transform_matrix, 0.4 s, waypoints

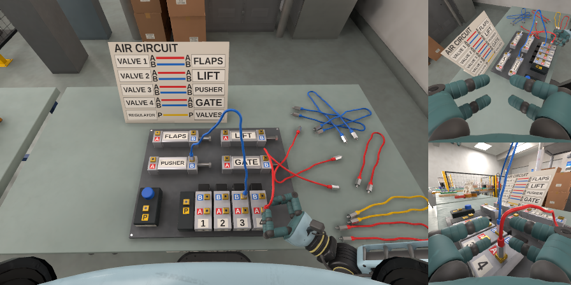R 277 -138 932, 63 77 3, 77 -63 0, 26, tips 19 -21 109, 19 21 109, -19 21 109, -19 -21 109. L 382 382 1241, 45 -60 -66, -86 -50 -13, 26, tips 19 21 109, 19 -21 109, -19 -21 109, -19 21 109. Base. Head 0 57. Camera 121 1 1479, 54 0 -84, 0 -100 0
right matrix: -0.018 0.773 0.634 0.277 -0.022 -0.634 0.773 -0.138 1.000 -0.001 0.029 0.932; gripper: 0.026; thumb: 0.019 -0.021 0.109; index: 0.019 0.021 0.109; middle: -0.019 0.021 0.109; ring: -0.019 -0.021 0.109
left matrix: 0.253 -0.856 0.451 0.382 -0.626 -0.500 -0.598 0.382 0.738 -0.131 -0.662 1.241; gripper: 0.026; thumb: 0.019 0.021 0.109; index: 0.019 -0.021 0.109; middle: -0.019 -0.021 0.109; ring: -0.019 0.021 0.109
base: 0.000 0.000 0.000
head: 0.000 0.997

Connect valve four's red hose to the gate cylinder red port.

right matrix: 0.067 0.685 0.726 0.218 0.086 -0.729 0.679 -0.232 0.994 0.017 -0.108 0.987; index: 0.019 0.022 0.109; ring: -0.019 -0.022 0.109
left matrix: 0.253 -0.856 0.451 0.381 -0.627 -0.500 -0.598 0.381 0.737 -0.132 -0.663 1.241; index: 0.019 -0.022 0.109; middle: -0.019 -0.022 0.109; ring: -0.019 0.022 0.109
head: -0.002 0.996
